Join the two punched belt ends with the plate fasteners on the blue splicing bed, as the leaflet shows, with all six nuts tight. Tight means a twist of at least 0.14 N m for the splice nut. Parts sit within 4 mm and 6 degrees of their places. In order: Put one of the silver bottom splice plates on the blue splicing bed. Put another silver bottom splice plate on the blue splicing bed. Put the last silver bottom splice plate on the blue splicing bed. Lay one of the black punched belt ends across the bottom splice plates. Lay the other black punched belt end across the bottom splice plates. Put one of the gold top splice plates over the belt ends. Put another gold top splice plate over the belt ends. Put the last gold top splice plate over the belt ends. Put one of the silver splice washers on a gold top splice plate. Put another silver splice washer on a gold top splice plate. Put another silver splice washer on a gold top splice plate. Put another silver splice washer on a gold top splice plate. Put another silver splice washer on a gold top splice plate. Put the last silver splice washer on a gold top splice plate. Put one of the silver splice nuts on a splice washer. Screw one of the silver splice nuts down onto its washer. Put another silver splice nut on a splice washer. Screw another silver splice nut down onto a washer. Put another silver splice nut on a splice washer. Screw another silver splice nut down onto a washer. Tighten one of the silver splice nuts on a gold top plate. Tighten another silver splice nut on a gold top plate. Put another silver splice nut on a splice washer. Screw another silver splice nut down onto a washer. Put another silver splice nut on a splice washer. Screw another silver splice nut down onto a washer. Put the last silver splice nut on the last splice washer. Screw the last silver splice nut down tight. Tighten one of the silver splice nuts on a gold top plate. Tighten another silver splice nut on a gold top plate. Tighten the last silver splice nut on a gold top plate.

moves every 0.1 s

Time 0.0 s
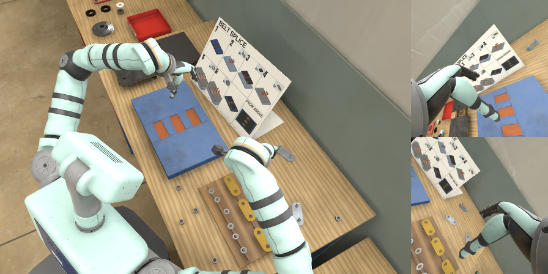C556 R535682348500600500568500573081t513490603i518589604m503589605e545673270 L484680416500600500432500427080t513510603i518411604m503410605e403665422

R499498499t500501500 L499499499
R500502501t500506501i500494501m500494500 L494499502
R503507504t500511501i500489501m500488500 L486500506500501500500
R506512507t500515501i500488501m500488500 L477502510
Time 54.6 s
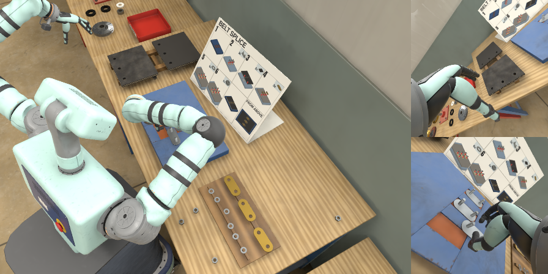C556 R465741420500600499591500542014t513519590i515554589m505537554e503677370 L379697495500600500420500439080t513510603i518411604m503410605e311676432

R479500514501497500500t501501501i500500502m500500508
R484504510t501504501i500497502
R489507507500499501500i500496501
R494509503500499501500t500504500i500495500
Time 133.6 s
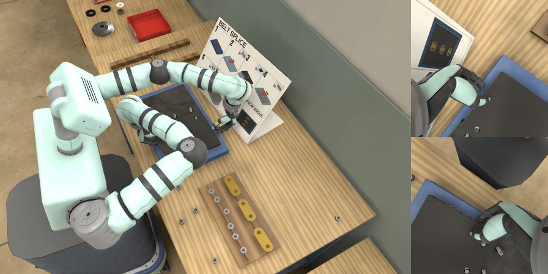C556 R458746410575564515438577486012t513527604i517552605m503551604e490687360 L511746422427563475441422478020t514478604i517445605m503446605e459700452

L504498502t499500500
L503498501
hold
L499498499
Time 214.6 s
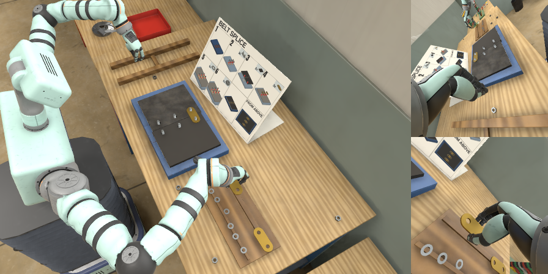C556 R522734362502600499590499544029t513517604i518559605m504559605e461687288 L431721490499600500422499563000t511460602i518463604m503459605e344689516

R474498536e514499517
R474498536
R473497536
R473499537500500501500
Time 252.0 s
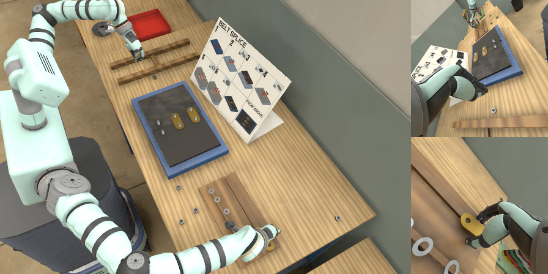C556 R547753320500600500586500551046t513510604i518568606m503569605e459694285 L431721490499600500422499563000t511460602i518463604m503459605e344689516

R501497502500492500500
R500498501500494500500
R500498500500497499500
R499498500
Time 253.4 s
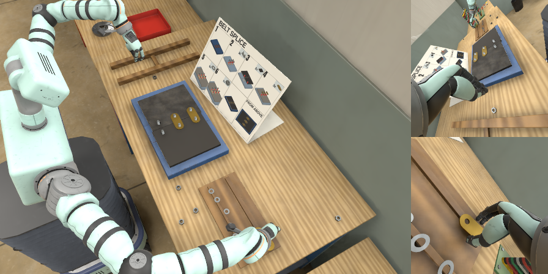C556 R548753321501600500581499559038t513514604i517565606m503565605e460696286 L431721490499600500422499563000t511460602i518463604m503459605e344689516

Rt500504500i500494500m500495500
Rt500504500i500494500m500495500
Rt500504500i500494500m500495500
Rt500499500i500499500m500495500
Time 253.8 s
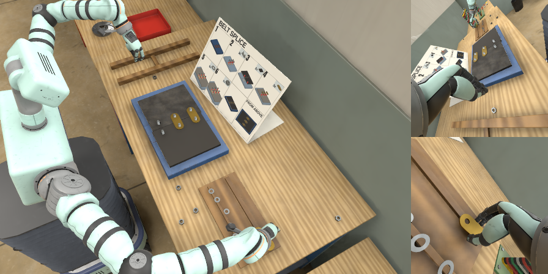C556 R548753321501600500581499559032t513516605i518560606m503560605e460696286 L431721490499600500422499563000t511460602i518463604m503459605e344689516

Rt500503499i500497499m500500499
Rt500508498i500495498m500499499
Rt501513498i500493498m500499499
Rm500497499
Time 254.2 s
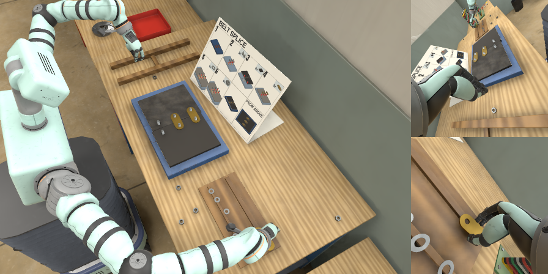C556 R548753321501600500581499559030t513517604i518559605m503560605e460696286 L431721490499600500422499563000t511460602i518463604m503459605e344689516

hold
Ri500492498
Ri500492499
hold
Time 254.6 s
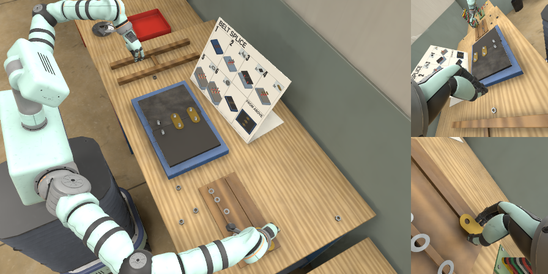C556 R548753321501600500581499559030t513517604i518559605m503560605e460696286 L431721490499600500422499563000t511460602i518463604m503459605e344689516

hold
hold
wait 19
R498495500
R498492500
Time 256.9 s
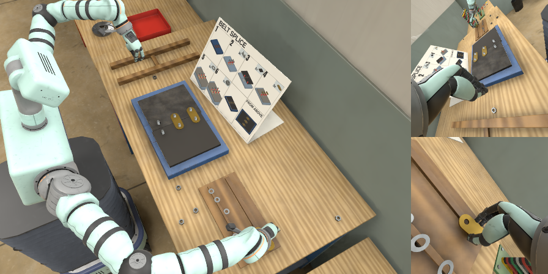C556 R547752321501600501581499559025t513520604i518557605m503559604e460695286 L431721490499600500422499563000t511460602i518463604m503459605e344689516

R499489500t502512498i499491498m501496500
R499489500t501509498i499493498m500496500
R498492500i499492498
Rt500510498i500492498
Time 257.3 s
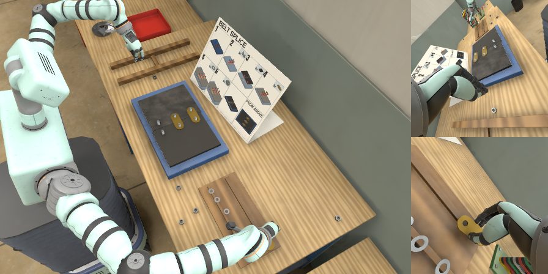C556 R547749321501600500581499559024t513520604i517555605m503557605e460694285 L431721490499600500422499563000t511460602i518463604m503459605e344689516

R499497500
hold
hold
Rt502512497i499494498
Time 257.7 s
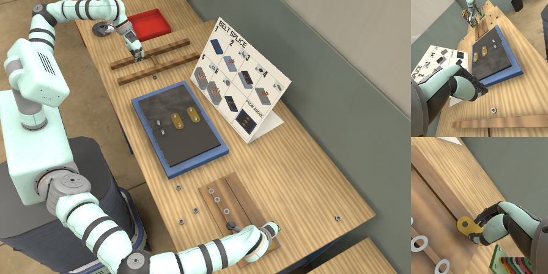C556 R547749321501600500581499559023t512520604i518555605m503557605e460694285 L431721490499600500422499563000t511460602i518463604m503459605e344689516

hold
hold
hold
hold
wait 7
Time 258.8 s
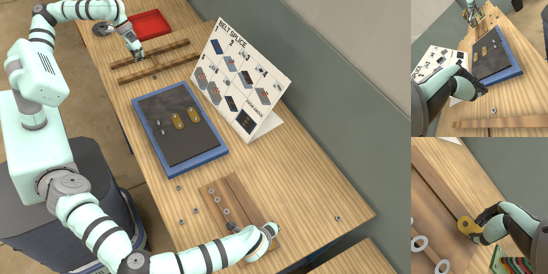C556 R547749321501600500581499559023t512520604i517555605m503557605e460694285 L431721490499600500422499563000t511460602i518463604m503459605e344689516

Rt503511497i500494499
hold
hold
hold
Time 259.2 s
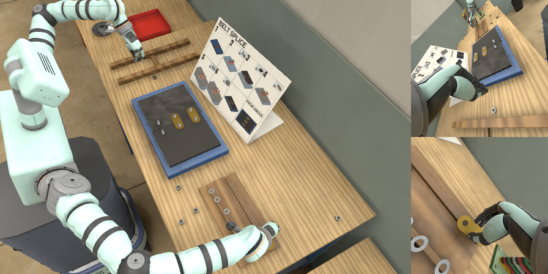C556 R547749321501600500581499559024t514520604i518556605m503557605e460694285 L431721490499600500422499563000t511460602i518463604m503459605e344689516

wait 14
Rt500511498
hold
hold
hold
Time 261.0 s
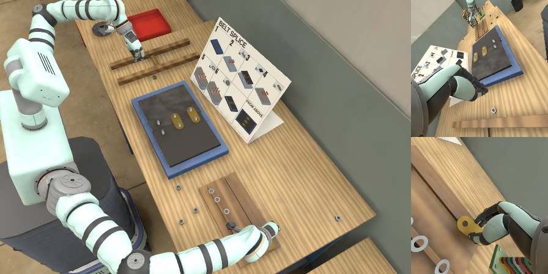C556 R547749321501600500581499559023t513520605i518555605m503557605e460694285 L431721490499600500422499563000t511460602i518463604m503459605e344689516

hold
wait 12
Rt502511497m500496498
hold
hold
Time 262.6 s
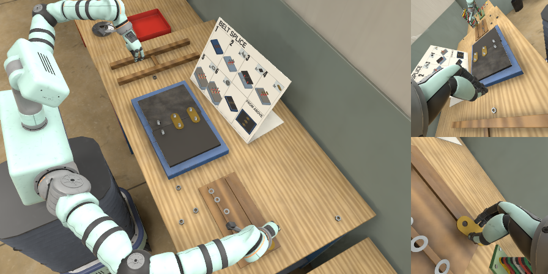C556 R547749321501600500581499559023t513520605i518555605m503556604e460694285 L431721490499600500422499563000t511460602i518463604m503459605e344689516

hold
Rm501498499
hold
hold
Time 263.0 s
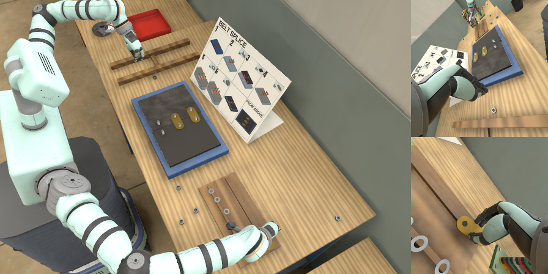C556 R547749321501600500581499559023t513520604i518555605m503557604e460694285 L431721490499600500422499563000t511460602i518463604m503459605e344689516

hold
hold
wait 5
R499499501500502500500
R500500501500505500500
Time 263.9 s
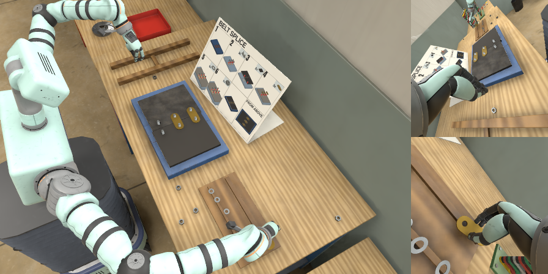C556 R547749321500600501582499557023t513520604i518555605m504557604e460694285 L431721490499600500422499563000t511460602i518463604m503459605e344689516

R500501501500506500500
R500501501500507500500
R500501500500507500500
R499500500500505500500
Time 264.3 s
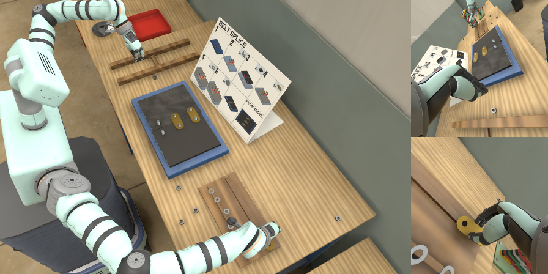C556 R548751321500600501588500548023t513520604i518555605m504557604e460694286 L431721490499600500422499563000t511460602i518463604m503459605e344689516

R499499500500503500500
R499499500499502500500
hold
R499498500500501500500
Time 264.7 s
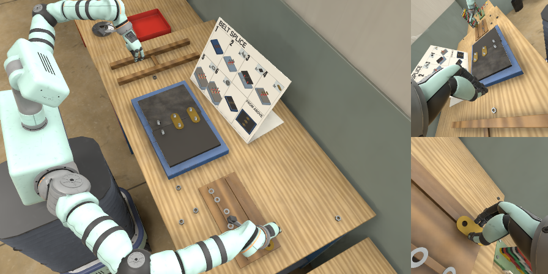C556 R548751321500600500589500546023t513520604i518555605m504557604e460694286 L431721490499600500422499563000t511460602i518463604m503459605e344689516

hold
hold
Rt502509498i500495499m499498500
Rt501504499i500498499m500499500
Rt500499500i500501500m500501500
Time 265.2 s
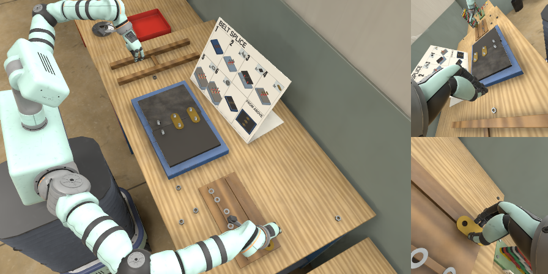C556 R548751321500600500589500545024t513520604i518556605m503557604e460694286 L431721490499600500422499563000t511460602i518463604m503459605e344689516

Ri500501500
Rt500498500i500502500m500502500
Rt500495500i500507500m500506500
Rt500490500i500512500m500512501
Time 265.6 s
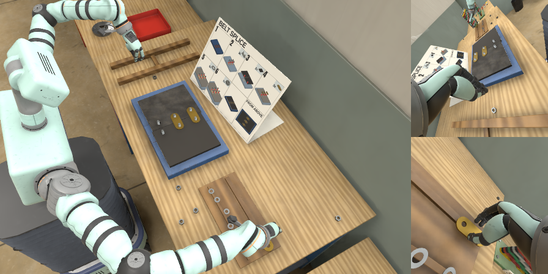C556 R548751321500600500589500545027t513519604i518557605m503558604e460693286 L431721490499600500422499563000t511460602i518463604m503459605e344689516

Rm500509501
hold
hold
hold
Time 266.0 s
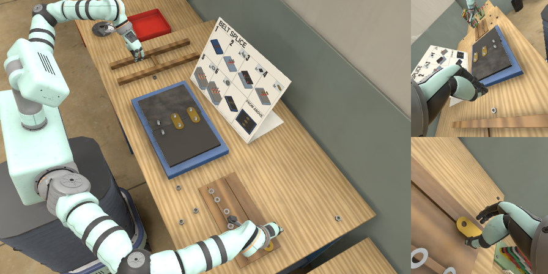C556 R548751321500600500589500545046t513510604i518568605m503568605e460694286 L431721490499600500422499563000t511460602i518463604m503459605e344689516

hold
hold
hold
Rt499501500
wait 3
R497500500500498500500
R496502499500497500500
R496502499500497500500
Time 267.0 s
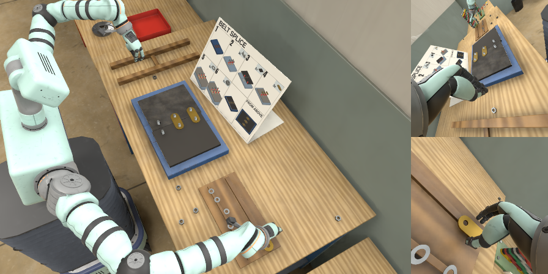C556 R547752321500600500588500548046t512510604i518568605m503568605e460694285 L431721490499600500422499563000t511460602i518463604m503459605e344689516

R497502499
R498502499500499500500
R499501500
R499500500
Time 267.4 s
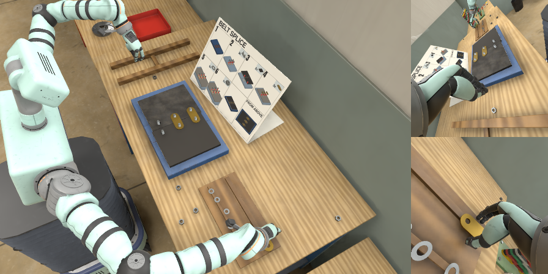C556 R547753321500600500587500549046t512510604i518568605m503568605e460694285 L431721490499600500422499563000t511460602i518463604m503459605e344689516

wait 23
Rt500501500i500499500m500499500
Rt500505500i500495500m500495500
hold
Rt500505500i500495500m500495500
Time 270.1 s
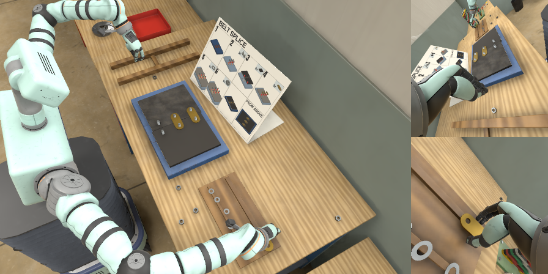C556 R547753321500600500587500549039t512513604i518565605m503565605e460694285 L431721490499600500422499563000t511460602i518463604m503459605e344689516

Rt500504500i500495500m500495500
Rt500504500i500495500m500495500
Rt500504500i500495500m500495500
Rt500501500i500499500m500499500
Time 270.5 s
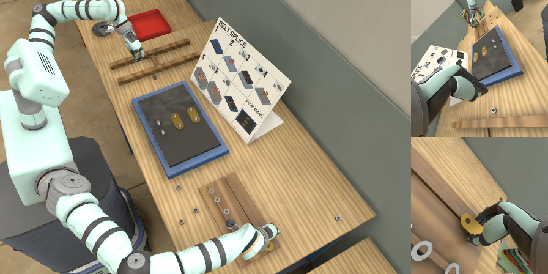C556 R547753321500600500587500549031t513516605i518560606m503560606e460694285 L431721490499600500422499563000t511460602i518463604m503459605e344689516

Rt500505499i500497499m500499499
Rt501509498i500495499m500498499
Rt501512498i500493499m500497499
Rt501511498
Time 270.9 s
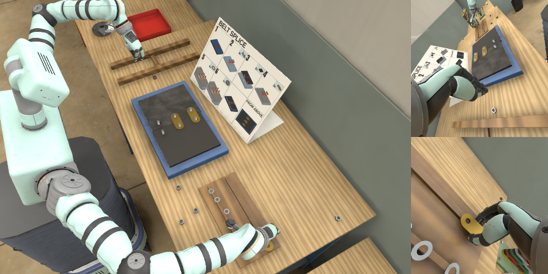C556 R547753321500600500587500549030t513518604i518560606m503560605e460694285 L431721490499600500422499563000t511460602i518463604m503459605e344689516

Rt501511498i499492498m500495499
hold
hold
hold
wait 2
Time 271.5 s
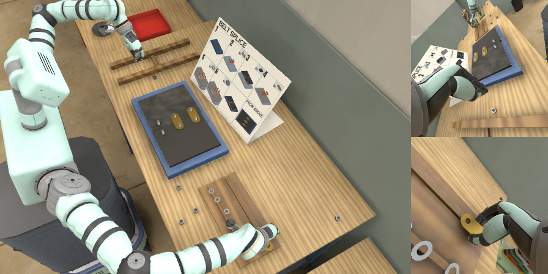C556 R547753321500600500587500549030t513517604i518559605m503560605e460694285 L431721490499600500422499563000t511460602i518463604m503459605e344689516

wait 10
Rt500511498i500493499
hold
hold
hold
hold
hold
hold
hold
hold
R499494500
R498489500
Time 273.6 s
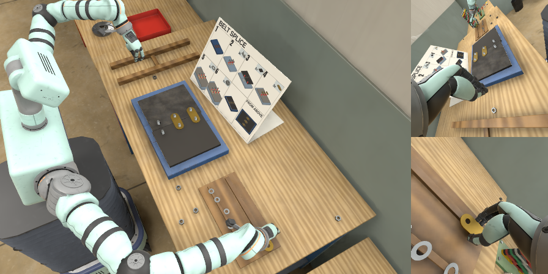C556 R547752321500600500587500549030t512517604i518559606m503560605e460694285 L431721490499600500422499563000t511460602i518463604m503459605e344689516

R498484500
R499480499
R499475500
R497472503
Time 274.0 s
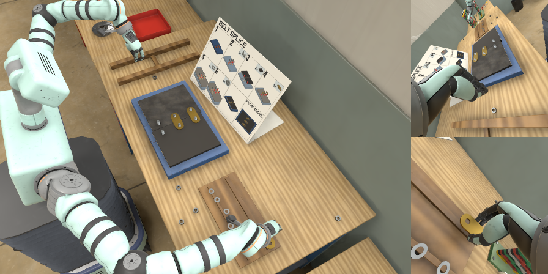C556 R547745321500600500587500549030t512517604i518559606m503560605e459692285 L431721490499600500422499563000t511460602i518463604m503459605e344689516

R492472509
R487474516
R479482523
R473490529500501500500
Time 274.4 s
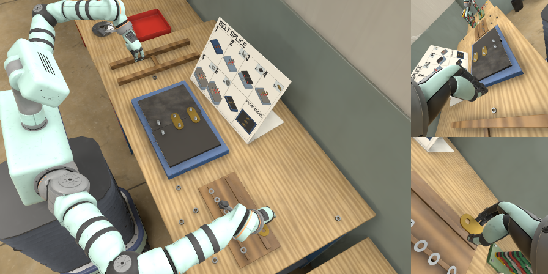C556 R540735329500600500587500549030t512517604i518559606m503560605e456687283 L431721490499600500422499563000t511460602i518463604m503459605e344689516

R470495533
R470497534
R470498534
R470497533
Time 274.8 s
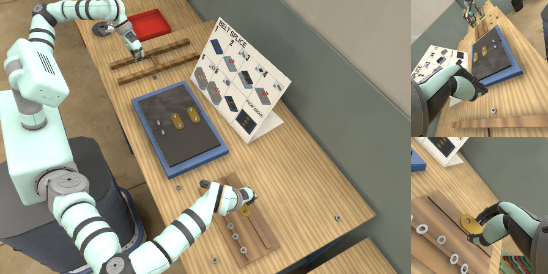C556 R527734344501600499588500548030t512517604i518559606m503560605e453685281 L431721490498600500422499563000t511460602i518463604m503459605e344689516

R470497532501501500500
R471498532
R471498533
R471498534500501501500e512500511
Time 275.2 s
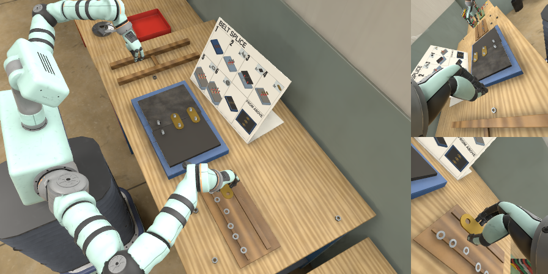C556 R516734357501600500588499547030t512517604i518559606m503560605e455685283 L431721490499600500422499563000t511460602i518463604m503459605e344689516

R470497534e513499514
R469496534
R469497533
R470497533
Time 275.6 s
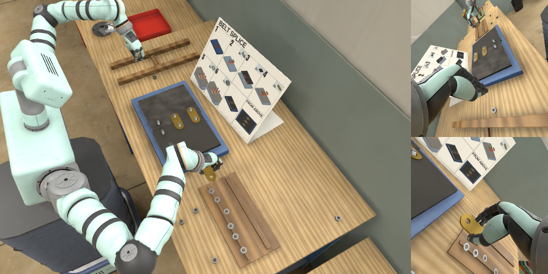C556 R501733374500600500589500546030t512517604i518559606m503560605e461685289 L431721491499600500422499563000t511460602i518463604m503459605e344690516

R470498532500501500500
R470497532
R470497533
R470499534501500501500
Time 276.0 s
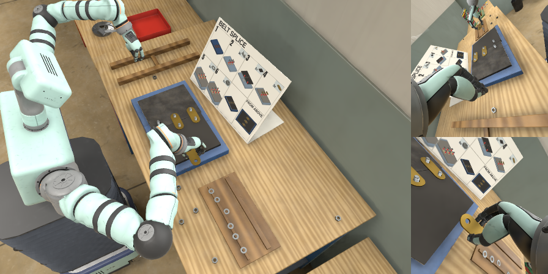C556 R488733389501600500589500545030t512517604i518559606m503560605e469685301 L431721490499600500422499563000t511460602i518463604m503459605e344690516

R470499533501501501500
R470497532
R471497532
R471498532
